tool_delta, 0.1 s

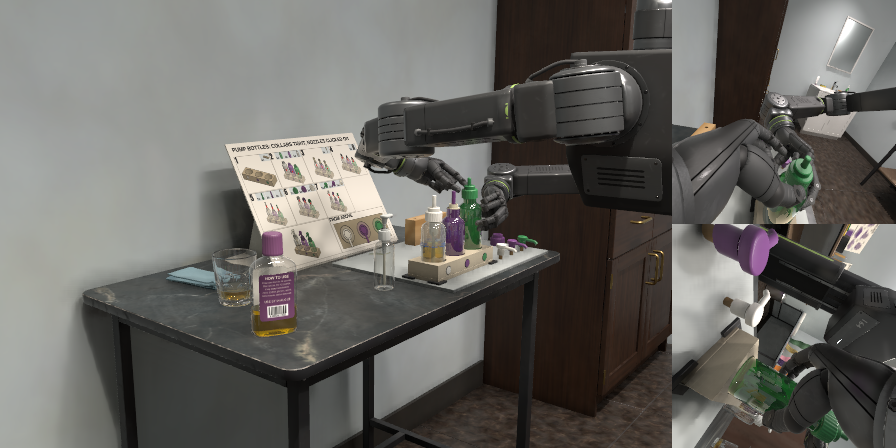R 291 300 1460, -83 31 -45, 48 0 -88, 42, tips 12 10 104, 19 65 106, 6 65 106, -8 35 49, -18 34 44. L 263 222 1469, 75 53 -40, -47 0 -88, 28, tips 13 -12 105, 13 -67 106, 5 -36 63, -8 -34 56, -17 -33 50. Base. Camera 397, 0 20 98, 100 1 0

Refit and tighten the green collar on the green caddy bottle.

R500500500500500500485t505545483i498475493m499478492r500501499l500501499 L500500500500500500501t500500500i500500500m500500500r500500500l500500500 B500500500
